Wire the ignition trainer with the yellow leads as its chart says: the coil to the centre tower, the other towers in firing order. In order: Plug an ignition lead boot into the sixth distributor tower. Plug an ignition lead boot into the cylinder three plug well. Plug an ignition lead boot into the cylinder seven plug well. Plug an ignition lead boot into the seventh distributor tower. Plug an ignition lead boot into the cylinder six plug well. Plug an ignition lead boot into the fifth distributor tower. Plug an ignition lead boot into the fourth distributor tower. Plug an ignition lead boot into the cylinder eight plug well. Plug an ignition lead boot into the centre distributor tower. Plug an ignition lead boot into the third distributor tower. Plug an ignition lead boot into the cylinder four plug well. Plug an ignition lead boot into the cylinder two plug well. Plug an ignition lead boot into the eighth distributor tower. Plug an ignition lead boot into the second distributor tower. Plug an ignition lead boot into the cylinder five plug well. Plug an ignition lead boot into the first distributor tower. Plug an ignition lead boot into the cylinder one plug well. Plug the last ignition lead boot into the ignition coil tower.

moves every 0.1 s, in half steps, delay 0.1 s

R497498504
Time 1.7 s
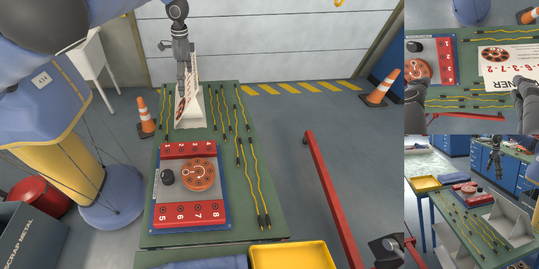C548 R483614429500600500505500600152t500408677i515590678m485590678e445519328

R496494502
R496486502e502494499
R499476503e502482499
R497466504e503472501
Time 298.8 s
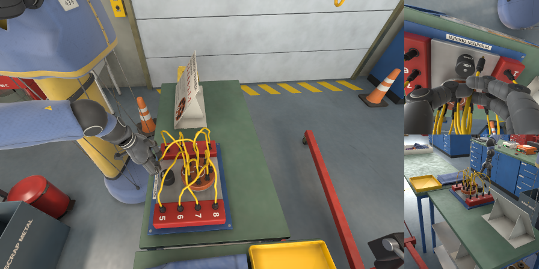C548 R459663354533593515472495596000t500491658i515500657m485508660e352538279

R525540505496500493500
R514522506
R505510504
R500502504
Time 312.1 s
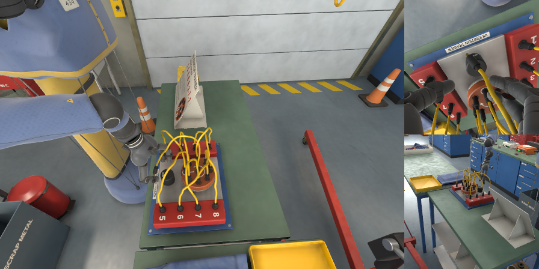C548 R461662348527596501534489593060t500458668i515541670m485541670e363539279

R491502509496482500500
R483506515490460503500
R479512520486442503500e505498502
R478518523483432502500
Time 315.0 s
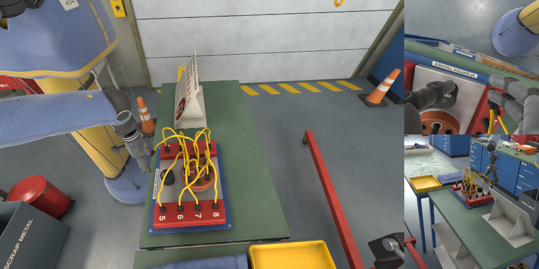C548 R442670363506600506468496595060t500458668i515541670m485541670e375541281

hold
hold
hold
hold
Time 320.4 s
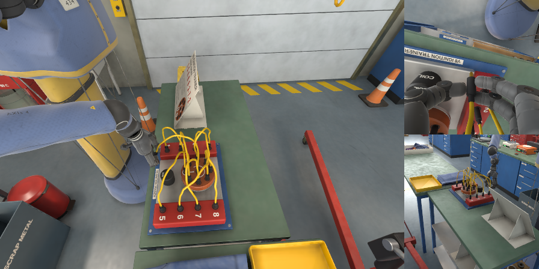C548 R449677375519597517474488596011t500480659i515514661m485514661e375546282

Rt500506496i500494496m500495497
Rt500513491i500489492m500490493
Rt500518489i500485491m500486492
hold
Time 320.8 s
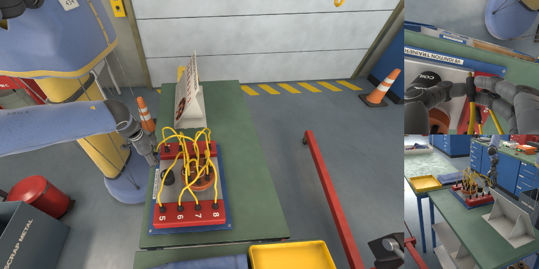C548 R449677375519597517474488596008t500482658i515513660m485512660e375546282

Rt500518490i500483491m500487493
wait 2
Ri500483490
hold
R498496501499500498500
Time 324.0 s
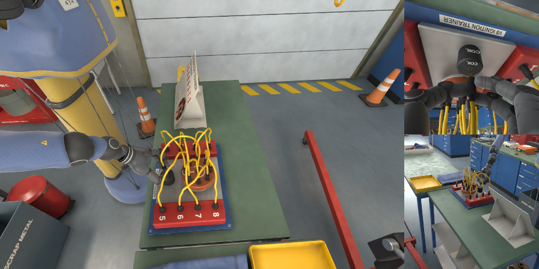C548 R464670353554581520476492597007t500482658i515514661m485510660e344540279

R501506502
R501510502
R501512502501500502500
R501510502
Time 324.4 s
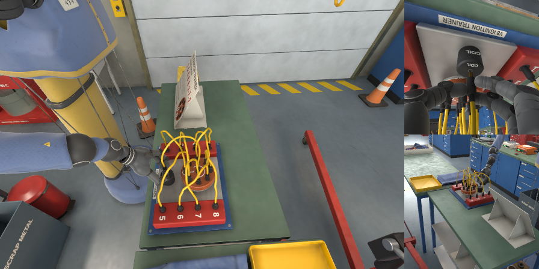C548 R464673353554582521476491597007t500482658i515514661m485510660e346541279

R499508503
R499506503
hold
hold
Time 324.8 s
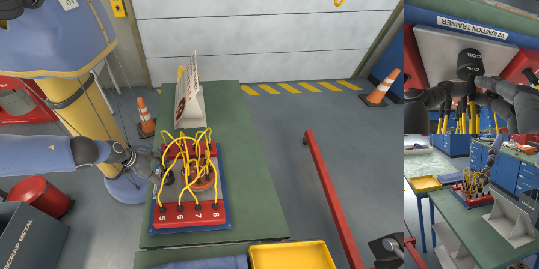C548 R465675353553582521476491597007t500482658i515514661m485510660e347542279

R499508503
R499516503
R499518503
R497520504
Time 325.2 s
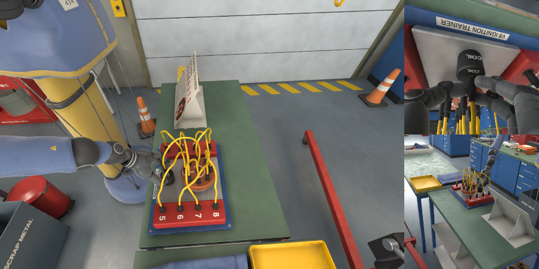C548 R465676353553582521476491597007t500482658i515514661m485510660e348543279

hold
hold
R497504504i500483491m500487492
R497498504
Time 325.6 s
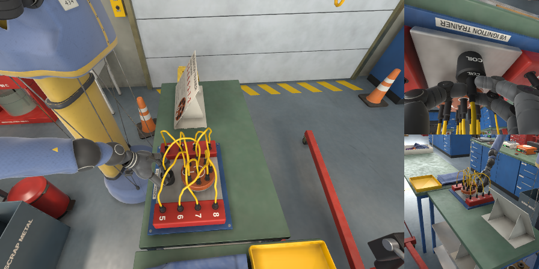C548 R465678353553582521476491597007t500483658i515514660m485510660e349543279

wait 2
Rt500509495i500491496m500493496
Rt500500501i500499500m500499500
Rt500498500i500501500m500501500
Rt500497500i500503500m500503500
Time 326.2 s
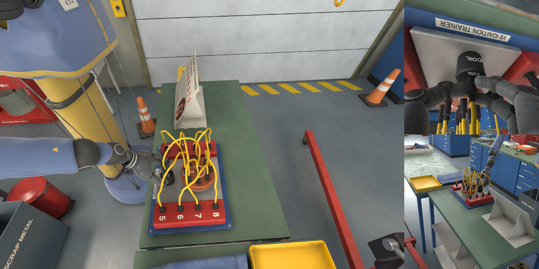C548 R465678353553582521476491597008t500482658i515514661m485511660e348543279

Rt500496500i500505500m500504500
R499498503t500492501i500509500m500512500
Rt500487502i500514500m500517500
Rt500492501i500514500m500513500
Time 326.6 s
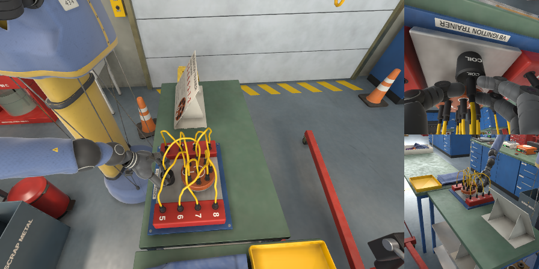C548 R465678353553582521476491597020t500476659i515520660m485518660e349543279

Ri500507500
Rt500501499i500501500
hold
hold
R496494500
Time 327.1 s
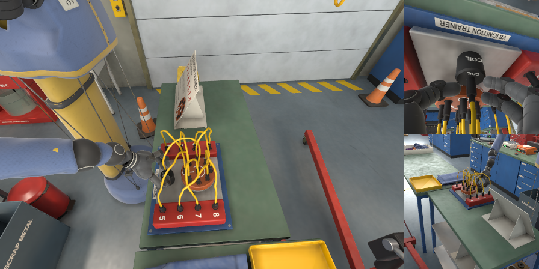C548 R465678353553582521476491597035t500470659i515528660m485528660e349543279

R488488499
R480476497
R469464491
R461448489
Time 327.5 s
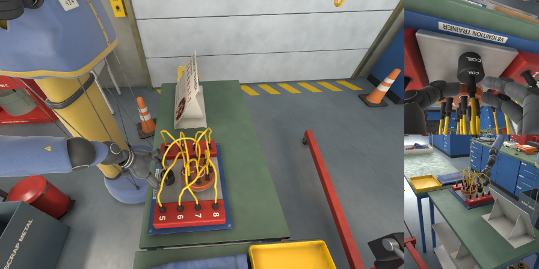C548 R462674352553582521476491597035t500471659i515528660m485528660e345541279

R459432485
R461414482
R468398476e399464518
R475390473
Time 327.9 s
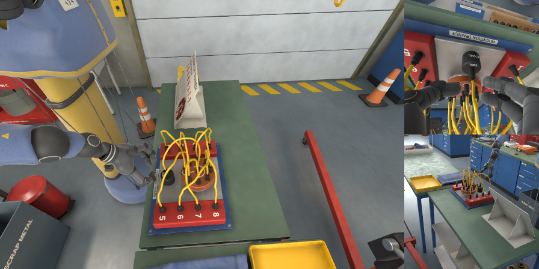C548 R453658348553582521476491597035t500471659i515528660m485528660e328534281

R479380468
R482400473
R488430481
R495458489
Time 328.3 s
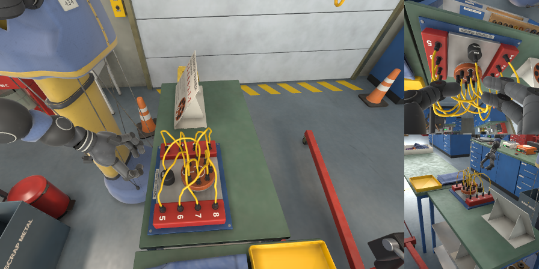C548 R449636341553582521476491597035t500471659i515528660m485528660e310528285

R499482498
hold
R501498502
hold
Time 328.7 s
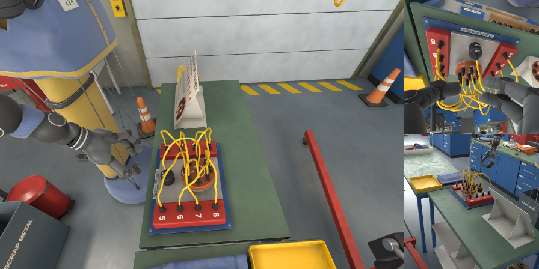C548 R448633340553582521476491597035t500471659i515528660m485528660e306527286

hold
hold
hold
hold
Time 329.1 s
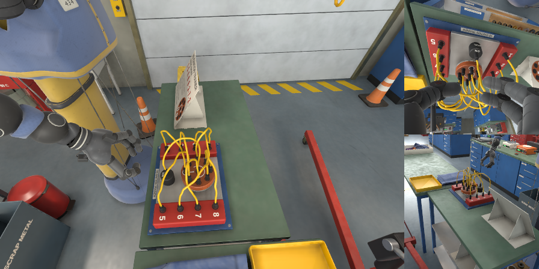C548 R448633340553582521476491597035t500471659i515528660m485528660e306527286

hold
hold
hold
hold
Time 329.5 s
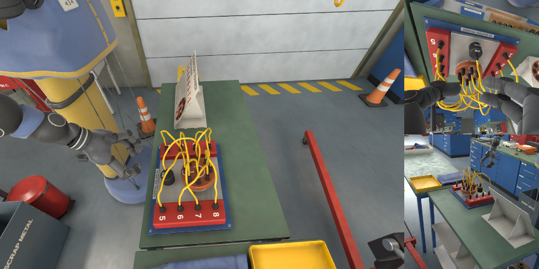C548 R448633340553582521476491597035t500471659i515528660m485528660e306527286

done
